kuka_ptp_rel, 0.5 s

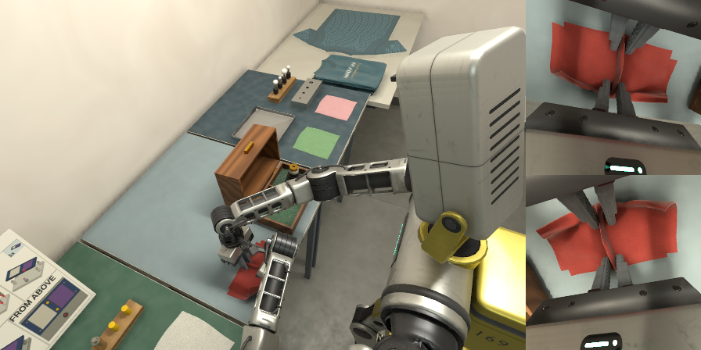R joints 65 -5 -74 46 -111 93 49, 476 29 15, -21 0 -98, 0 100 0, 13. L joints 50 20 -76 106 36 -93 77, 405 28 16, 30 0 -96, 0 -100 0, 13. Torso joints 468. Base. Camera 159 388 910, 36 -58 -73, -88 -47 -6

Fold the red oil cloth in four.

R: PTP_REL {A1 0.08, A2 -0.24, A3 -0.08, A4 -0.37, A5 -0.01, A6 0.10, A7 -0.05}
R: GRIP(9.6)
L: PTP_REL {A1 0.11, A2 -0.17, A3 -0.04, A4 -0.06, A5 0.04, A6 -0.37, A7 -0.01}
L: GRIP(9.2)
